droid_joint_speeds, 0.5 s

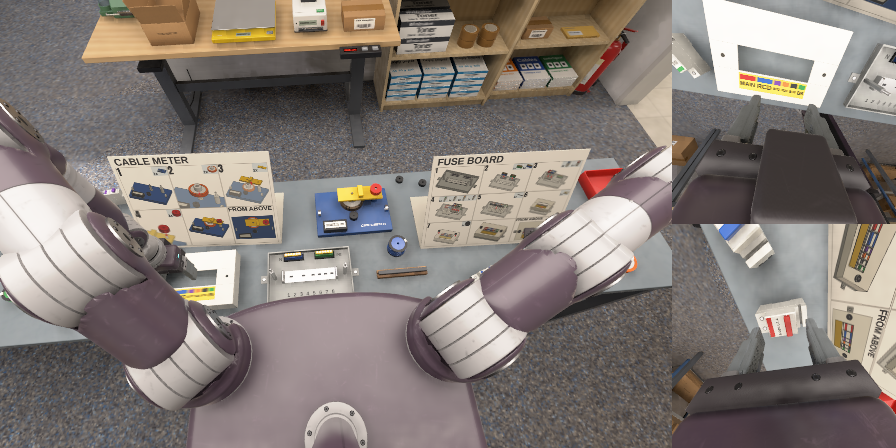R joints 62 69 1 87 0 23 30, 275 -583 98, 0 0 -100, 100 -3 0, 59. L joints 38 36 19 125 -81 0 43, 279 362 172, 0 0 -100, 1 -100 0, 64. Torso joints 852. Base. Camera 5 -6 909, 46 -4 -89, -8 -100 0

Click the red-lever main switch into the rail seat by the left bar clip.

[0.00, 0.14, 0.02, -0.11, 0.00, -0.05, 0.00, 0.37, 0.00, 0.00, 0.00, 0.00, 0.00, 0.00, 0.00, 0.32, 0.000, 0.000, 0.000, 0.000]
